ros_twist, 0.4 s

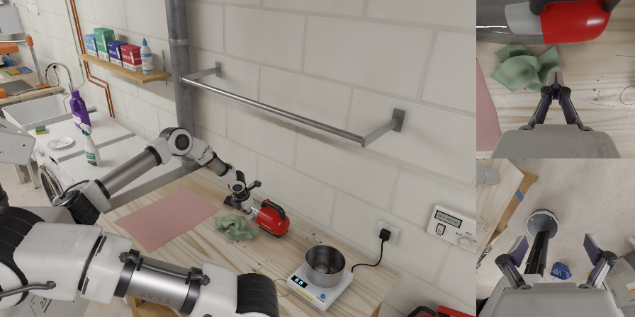R 564 -247 482, 0 0 -100, 0 -100 0, 96. L 586 644 131, 24 20 -95, 65 -76 0, 0. Camera 551 -549 1100, -1 87 -50, 100 0 -1

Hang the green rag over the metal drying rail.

right_twist: {linear: {x: 0.001, y: 0.000, z: 0.000}, angular: {x: 0.00, y: 0.00, z: 0.00}}
right_gripper: {position: 0.096}
left_twist: {linear: {x: 0.031, y: 0.031, z: -0.140}, angular: {x: 0.00, y: 0.00, z: 0.00}}
left_gripper: {position: 0.000}
